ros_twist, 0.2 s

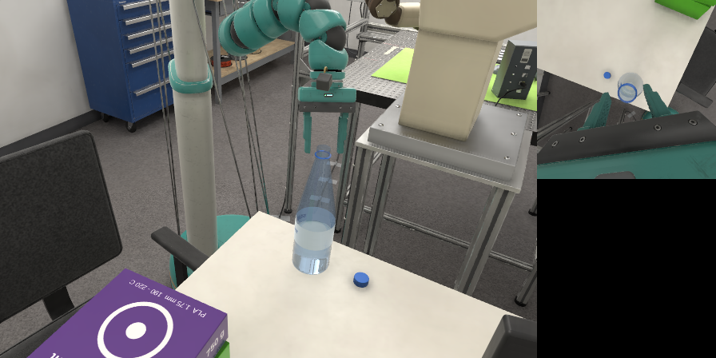R 103 -701 324, -7 -33 -94, -98 21 0, 57. Camera -199 -1419 746, 21 81 -55, 97 -23 3

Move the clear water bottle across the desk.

twist: {linear: {x: 0.000, y: 0.000, z: 0.000}, angular: {x: 0.00, y: 0.00, z: 0.00}}
gripper: {position: 0.054}
